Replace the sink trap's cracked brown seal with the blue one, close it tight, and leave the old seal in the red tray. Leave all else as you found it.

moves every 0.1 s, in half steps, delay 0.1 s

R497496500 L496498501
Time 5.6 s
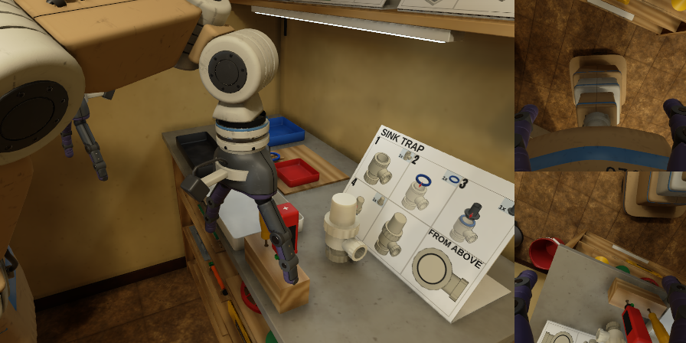C528 R497578347500600500426500568126t500426646i500574647e458511308 L415577411500600500573500432126t500575646i500426647e360513422

R497492500 L494494499
R496480501e501484502 L496480498e494478495
R494462499e503466500 L497464500e488456497
R494448499e502454503 L496450501e487444495
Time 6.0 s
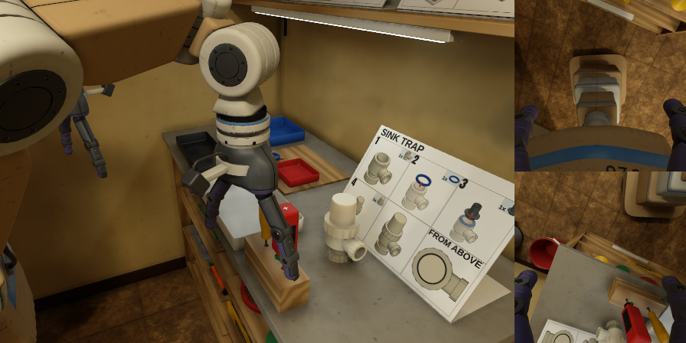C528 R497574347500600500426500568126t500426646i500574647e458507308 L415573411500600500573500432126t500575646i500426647e358508421

R496442501e499452508 L496444501e487446489
R497444500e499454508 L496442501e489448488
R497450500e501456504 L496450501e494452495
R497456500e502458503 L497456500e494454499
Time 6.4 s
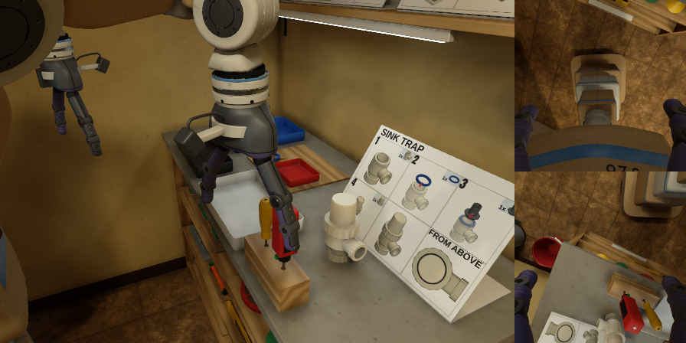C528 R497563347500600500426500568126t500426646i500574647e457497309 L415562411500600500573501432126t500575646i500426647e355497419

R496458501e503458500 L497458500e496454501
R496468501e508464494 L496468501e497456507
R496482501 L496484501e497474507
hold
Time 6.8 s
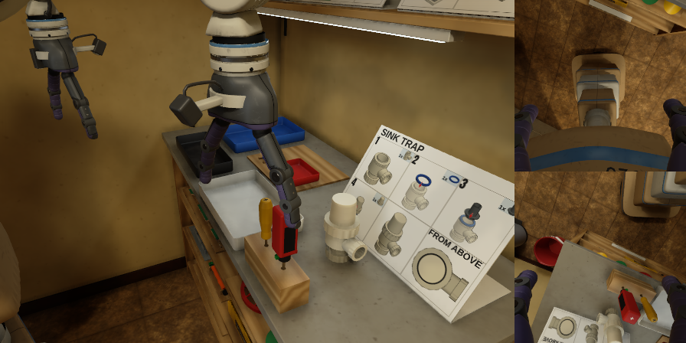C528 R497557347500600500426500568126t500426646i500574647e458490308 L415556411500600500573500432126t500575646i500426647e354488420

R497498500
hold
L494496499
hold
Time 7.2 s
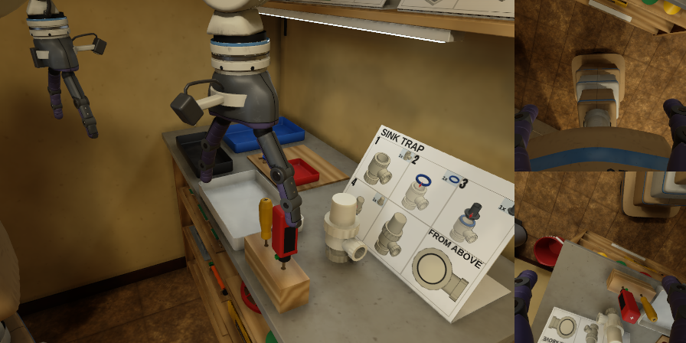C528 R497557347500600500426500568126t500426646i500574647e458490308 L415556411500600500573500432126t500575646i500426647e354488420

L497498500
L503502500498496497500
L508508501497490495500
L511512502494484495500
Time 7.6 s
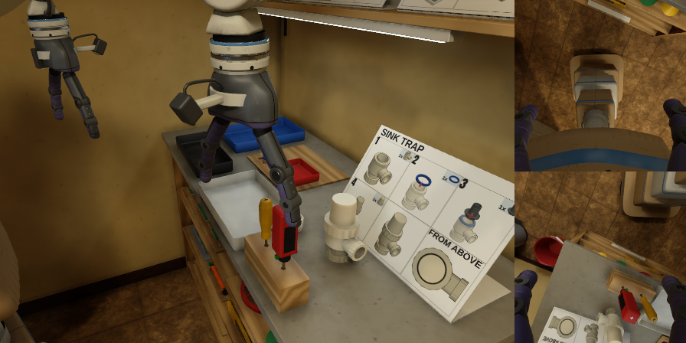C528 R497557347500600500426500568126t500426646i500574647e458490308 L417557411501600499576498434126t500575646i500426647e354488422

L518516502491480491500e508510529
L526520499487474489500e508512536
L534524496484466487500e511518546
L538526495477460485500e514522554
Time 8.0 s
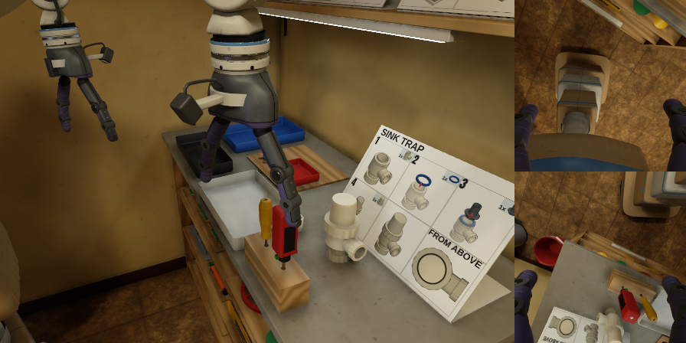C528 R497557347500600500426500568126t500426646i500574647e458490308 L423562411509599491586488451126t500575646i500426647e356491429

L543526491471454484500e513528562
L548526485464448484500e514536568
L553522482457440484500e515546573
L556518482449432487500e513554577
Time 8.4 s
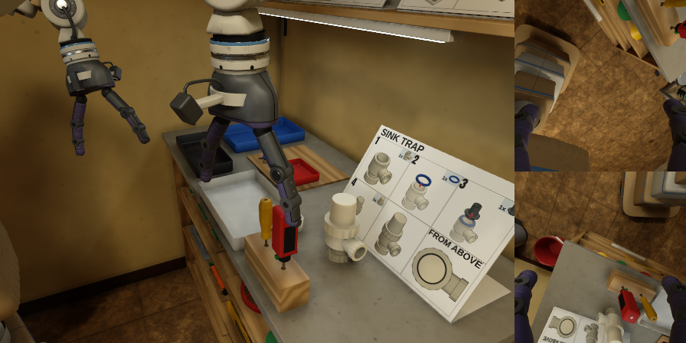C528 R497557347500600500426500568126t500426646i500574647e458490308 L435568408526593474595471491126t500575646i500426647e359498443

L559510483440426491500e510562579
L561502486428420495500e506570581
L560494491418416499500e501578580
L558486505409412503500e496586577
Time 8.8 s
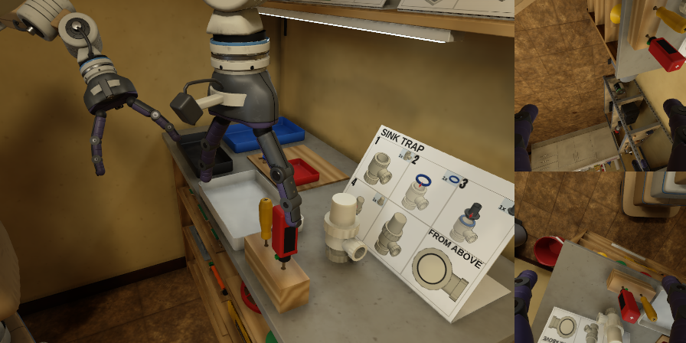C528 R497557347500600500426500568126t500426646i500574647e458490308 L449569404550573454580481557126t500575646i500426647e360512459

L554480520403412508500e489592571
L551478540392410513500e484602568
L545478559386412515500e479602560
L535484580378414515500e470604554
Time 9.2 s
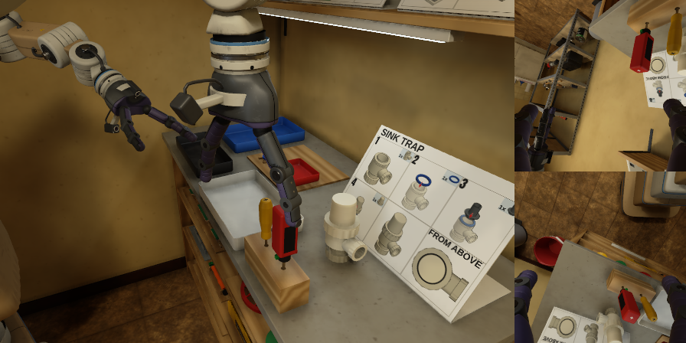C528 R497557347500600500426500568126t500426646i500574647e458490308 L461564412577542452528545585126t500575646i500426647e357531472

L524494599376416515500e468608545
L511506615374420513500e461604538
L497518627372422510500e455600530
L482536633373424507500e449602522
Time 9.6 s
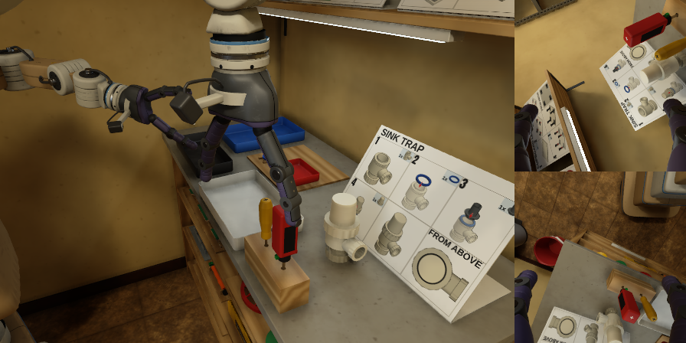C528 R497557347500600500426500568126t500426646i500574647e458490308 L465565436596517479486598516126t500575646i500426647e348551480

L468544634379428503500e450590513
L454556631386430498500e449580507
L444566621398432494500e450574502
L435570612405434491500e452564498
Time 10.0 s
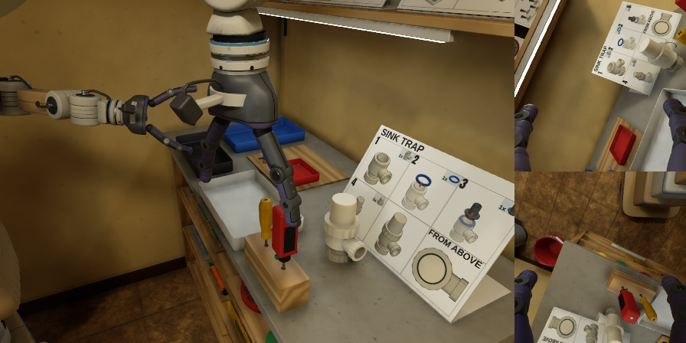C528 R497557347500600500426500568126t500426646i500574647e458490308 L457576464597515516500575434126t500575646i500426647e337568483

L427572601413438491500e450558496
L427568584426444489500e457548494
L430562570437448488500e464538494
L433556558447452488500e470530492
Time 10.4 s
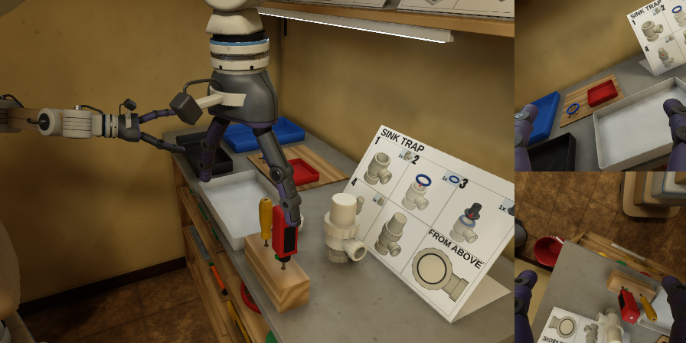C528 R497557347500600500426500568126t500426646i500574647e458490308 L442591484586525544537528411126t500575646i500426647e327578482

L441550545456460490500e474526491
L452538532467468492500e481518494
L462528522477476495500e488514497
L478514513488486497500
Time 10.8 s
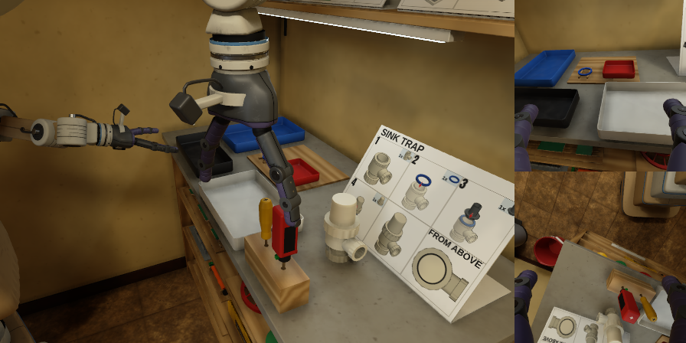C528 R497557347500600500426500568126t500426646i500574647e458490308 L431601492576533556558502419126t500575646i500426647e322582481

L491504504
L496498501498498501500
hold
L498498497
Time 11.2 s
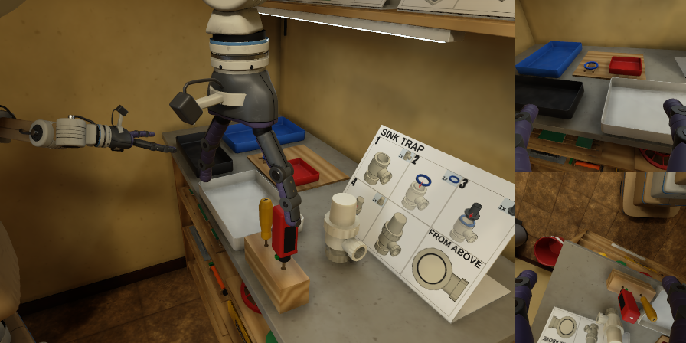C528 R497557347500600500426500568126t500426646i500574647e458490308 L430601493575535557561500421126t500575646i500426647e321583480

hold
R499498498
R504498495503502498500
R512500489507504495500
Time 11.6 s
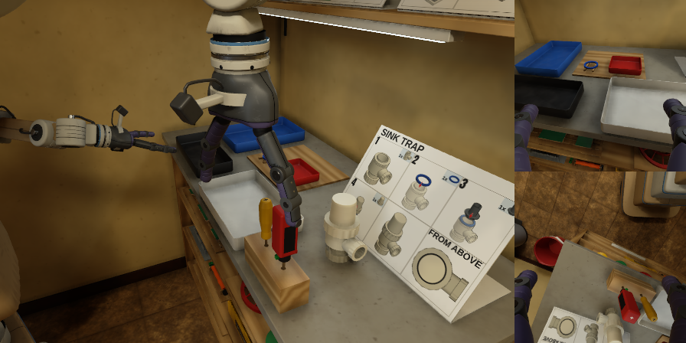C528 R498557347500600501427500568126t500426646i500574647e458490307 L430601492575535557561500420126t500575646i500426647e322583480

R520502483508508494500
R527506479513510493500
R534510476516512491500
R543512474520514490500
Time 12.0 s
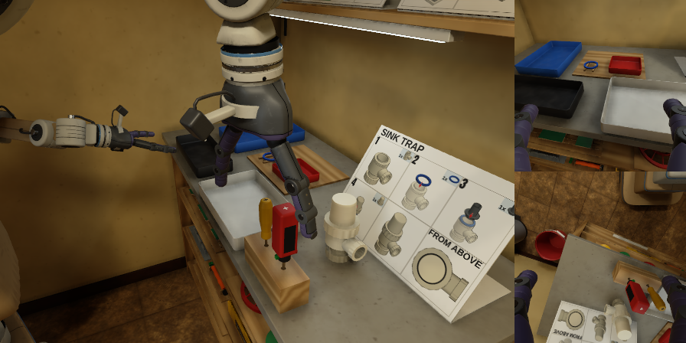C528 R504559343505599509431496573126t500426646i500574647e460494299 L430601492575535557561500420126t500575646i500426647e322583480

R549518472522518489500e514536444
R553526474526520489500e515546438
R555532481529522489500e517560434
R558538488533524488500e521574436
